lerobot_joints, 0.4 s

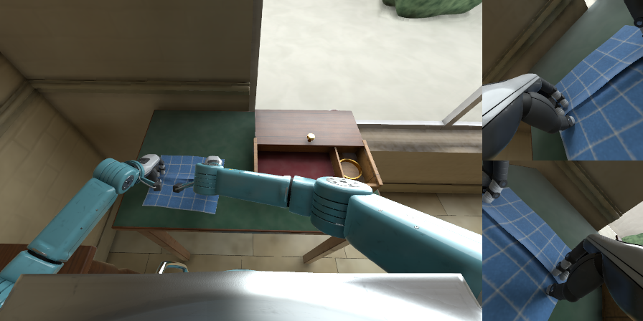R joints 47 -6 -86 65 6 -72 85, 443 90 835, 0 1 -100, 100 -2 0, 16, tips 15 19 125, 21 49 125, 4 52 125. L joints 7 32 -21 99 16 -56 26, 450 279 835, 0 0 -100, -100 2 0, 15, tips 15 -34 125, 21 -69 125, 4 -58 125. Torso joints 414. Base. Head 0 57. Camera 106 0 1458, 55 0 -83, 0 -100 0
{"right_j1.pos": 46.7, "right_j2.pos": -6.5, "right_j3.pos": -85.5, "right_j4.pos": 65.1, "right_j5.pos": 6.3, "right_j6.pos": -72.4, "right_j7.pos": 84.5, "right_grip.pos": 17, "right_thumb_x.pos": 15.1, "right_thumb_y.pos": 19.2, "right_thumb_z.pos": 124.8, "right_index_x.pos": 21.2, "right_index_y.pos": 49.1, "right_index_z.pos": 125.3, "right_middle_x.pos": 3.8, "right_middle_y.pos": 52.1, "right_middle_z.pos": 125.4, "left_j1.pos": 6.9, "left_j2.pos": 31.8, "left_j3.pos": -21.4, "left_j4.pos": 98.7, "left_j5.pos": 15.5, "left_j6.pos": -55.8, "left_j7.pos": 26.5, "left_grip.pos": 15, "left_thumb_x.pos": 15.4, "left_thumb_y.pos": -34.2, "left_thumb_z.pos": 124.7, "left_index_x.pos": 20.8, "left_index_y.pos": -69.4, "left_index_z.pos": 125.1, "left_middle_x.pos": 4.0, "left_middle_y.pos": -58.1, "left_middle_z.pos": 125.3, "t1.pos": 414.4, "forward.pos": 0.0, "left.pos": 0.0, "turn_left.pos": 0.0, "pan.pos": 0.0, "tilt.pos": 56.5}

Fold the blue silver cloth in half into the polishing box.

{"right_j1.pos": 46.6, "right_j2.pos": -6.6, "right_j3.pos": -85.7, "right_j4.pos": 64.6, "right_j5.pos": 6.2, "right_j6.pos": -72.1, "right_j7.pos": 84.7, "right_grip.pos": 0, "right_thumb_x.pos": 16.1, "right_thumb_y.pos": 33.8, "right_thumb_z.pos": 122.8, "right_index_x.pos": 20.2, "right_index_y.pos": 42.8, "right_index_z.pos": 123.5, "right_middle_x.pos": 3.8, "right_middle_y.pos": 48.1, "right_middle_z.pos": 124.4, "left_j1.pos": 7.0, "left_j2.pos": 31.7, "left_j3.pos": -21.5, "left_j4.pos": 98.0, "left_j5.pos": 15.5, "left_j6.pos": -55.3, "left_j7.pos": 26.4, "left_grip.pos": 0, "left_thumb_x.pos": 16.4, "left_thumb_y.pos": -44.1, "left_thumb_z.pos": 121.7, "left_index_x.pos": 20.8, "left_index_y.pos": -63.4, "left_index_z.pos": 124.1, "left_middle_x.pos": 4.1, "left_middle_y.pos": -52.1, "left_middle_z.pos": 124.3, "t1.pos": 414.1, "forward.pos": 0.1, "left.pos": 0.0, "turn_left.pos": 0.0, "pan.pos": -0.1, "tilt.pos": 56.5}
